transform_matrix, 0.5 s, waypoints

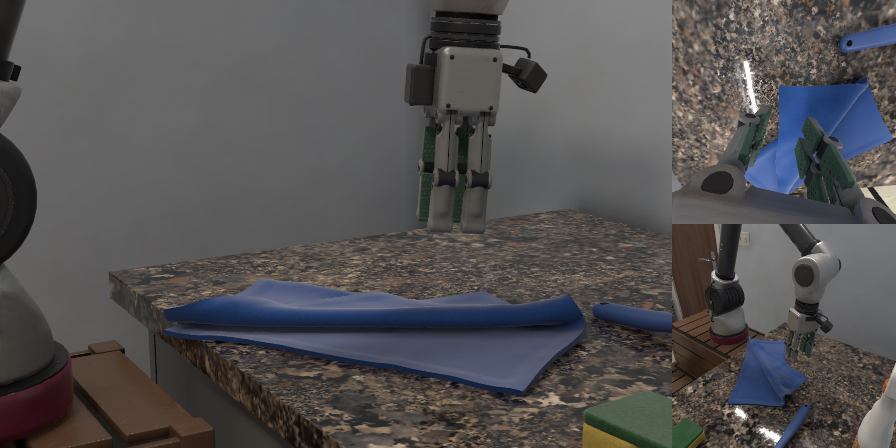R 171 -512 93, 0 8 -100, -92 38 4, 43. Camera -669 65 308, 86 -46 -22, -48 -88 -1
matrix: -0.380 -0.925 -0.005 0.171 -0.922 0.378 0.082 -0.512 -0.074 0.036 -0.997 0.093; gripper: 0.043

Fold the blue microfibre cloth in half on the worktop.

matrix: -0.254 -0.967 0.001 0.167 -0.967 0.254 0.008 -0.538 -0.008 0.001 -1.000 0.077
